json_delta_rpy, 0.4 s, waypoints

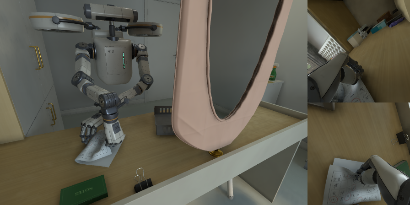R 505 -149 22, -52 -31 -80, 69 41 -60, 0, tips 12 41 125, 18 50 125, 6 45 63, -11 43 56, -22 41 51. L 449 -249 27, 23 -37 -90, -49 76 -43, 0, tips 16 -43 122, 24 -51 126, 5 -50 125, -10 -42 60, -22 -40 54. Camera 1089 -229 438, -83 43 -36, 45 89 2

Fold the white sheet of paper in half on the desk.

{"right": {"position": {"x": 11.7, "y": 5.5, "z": -0.8}, "rotation": {"roll": 0.0, "pitch": 0.1, "yaw": 12.0}, "thumb": {"thumb_x": 3.9, "thumb_y": 15.7, "thumb_z": -5.1}, "index": {"index_x": 0.5, "index_y": -12.4, "index_z": -5.4}, "middle": {"middle_x": 0.0, "middle_y": -0.5, "middle_z": 0.4}, "ring": {"ring_x": -0.1, "ring_y": -0.2, "ring_z": -0.2}, "little": {"little_x": 0.5, "little_y": -0.4, "little_z": 0.3}}, "left": {"position": {"x": 3.5, "y": 3.4, "z": -4.6}, "rotation": {"roll": -0.2, "pitch": -0.1, "yaw": 0.0}, "thumb": {"thumb_x": 0.0, "thumb_y": 0.9, "thumb_z": 0.3}, "index": {"index_x": -0.2, "index_y": 2.4, "index_z": -1.1}, "middle": {"middle_x": 0.2, "middle_y": 0.0, "middle_z": 0.0}, "ring": {"ring_x": -0.1, "ring_y": 0.2, "ring_z": -0.6}, "little": {"little_x": 0.5, "little_y": -0.1, "little_z": 0.0}}}
